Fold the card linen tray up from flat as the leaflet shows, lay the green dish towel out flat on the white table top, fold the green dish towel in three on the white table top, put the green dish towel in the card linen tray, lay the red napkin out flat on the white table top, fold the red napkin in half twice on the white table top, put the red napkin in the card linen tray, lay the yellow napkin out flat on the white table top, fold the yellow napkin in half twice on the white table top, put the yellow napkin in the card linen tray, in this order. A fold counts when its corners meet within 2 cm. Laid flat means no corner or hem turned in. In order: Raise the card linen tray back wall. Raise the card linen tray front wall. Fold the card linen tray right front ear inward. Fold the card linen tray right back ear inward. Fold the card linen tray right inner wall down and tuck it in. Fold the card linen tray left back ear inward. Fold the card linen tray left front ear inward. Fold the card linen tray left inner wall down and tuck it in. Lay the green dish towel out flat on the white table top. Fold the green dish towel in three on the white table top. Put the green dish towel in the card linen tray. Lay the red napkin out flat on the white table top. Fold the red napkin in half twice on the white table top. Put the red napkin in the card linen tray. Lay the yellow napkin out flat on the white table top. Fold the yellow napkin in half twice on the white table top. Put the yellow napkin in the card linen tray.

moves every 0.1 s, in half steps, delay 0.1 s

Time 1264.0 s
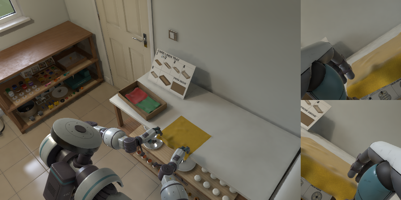C545 R532869481537581545552441562054t521521653i530596654m506596654e521829326 L489869522544581539440559445047t521476653i530408654m506408654e358872550

Lt500506500
hold
hold
hold
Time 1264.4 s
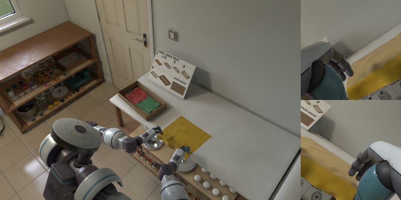C545 R532869481537581545552441562061t521517653i530599654m505599654e521829326 L489869522544581539440559445061t521483653i530401654m506401654e358872550

hold
hold
hold
hold
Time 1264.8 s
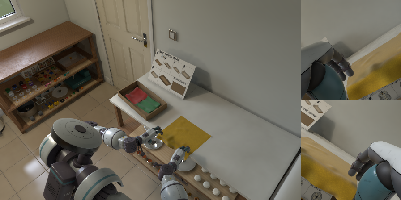C545 R532869481537581545552441562061t521517653i530599654m505599654e521829326 L489869522544581539440559445061t521483653i530401654m506401654e358872550

hold
hold
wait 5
R500504500504500497500t500498500i500501500m500501500 L500504500504500497500t500501500i500498500m500499500
R498508500507500495500 L500510498507500493500i500499500e490502500
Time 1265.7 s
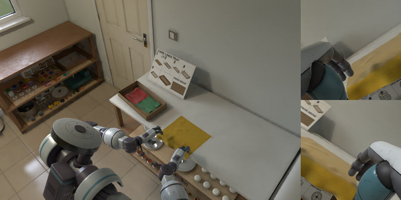C545 R532869481538581545552441562061t521517653i530599654m505599654e521829326 L489869522544581540440559446061t521483653i530401654m506401654e358872550

R496514501511500492500t500497500i500502500m500502500 L500516498509500491500t500503500i500498500m500498500
R496516503513500490500t500499500i500501500 L500516498510500488500t500501500m500499500
R496520503512500488500t500497500i500503500m500503500 L500518498510500486500t500503500i500497500m500497500
R496520503514500488500t500499500i500501500m500501500 L500520498512500486500t500501500i500499500m500499500
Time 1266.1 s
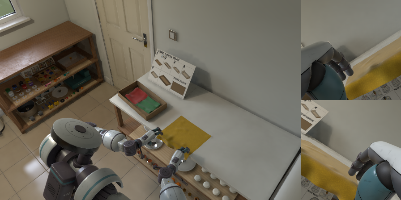C545 R532872481542575551548434557065t521515653i530601654m505601654e519833325 L490872521549575545445567450065t521485653i530399654m506399654e355873549

R498520502514500488500t500497500i500503500m500503500 L502522498514500486500t500503500i500497500m500497500
R500522502514500488500 L502520500514500486500
R500522502514500488500e490524503 L504520501512500486500e489508494
R499520504513500490500e493524505 L505518503510500488500
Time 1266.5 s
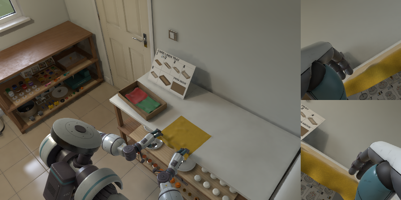C545 R532876482548565558542424550071t521512653i530604654m505604654e517839325 L490876521556565551452576456071t521487653i530396654m506396654e351877547

R501516504511500490500 L507516503509500491500
R501514504509500493500 L504514501507500491500
R501506504 L504506501505500493500
hold
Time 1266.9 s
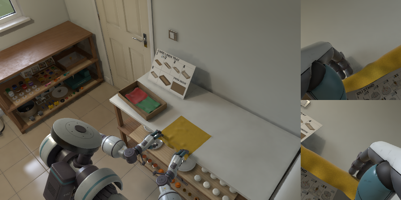C545 R532878483552558563537418544071t521512653i530604654m505604654e515843326 L491878522560558555458582461071t521488653i530396654m506396654e350878546

L500500500
hold
hold
hold
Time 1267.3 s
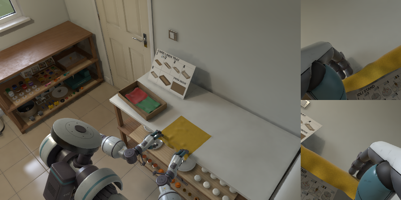C545 R532878483552558563537418544071t521512653i530604654m505604654e515844326 L492878522561557555458582461071t521488653i530396654m506396654e350879545

hold
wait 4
R500502500 L500502500
R500504500 L500504500
R500504500 L500504500
